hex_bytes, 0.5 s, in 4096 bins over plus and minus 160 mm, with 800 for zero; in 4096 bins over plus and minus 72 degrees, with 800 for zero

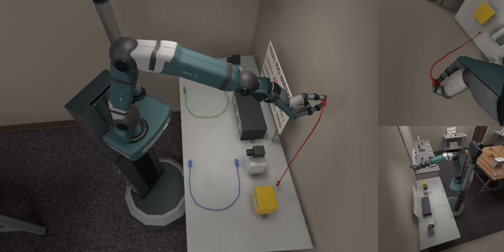R 362 574 439, 97 -23 3, 23 93 -29, 5, tips 16 32 124, 16 58 126, 6 45 62. Base. Camera 2024, -5 84 54, 100 6 0

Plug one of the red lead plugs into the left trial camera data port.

800800800800800800FFF7F47FE816800800800800800800800800800
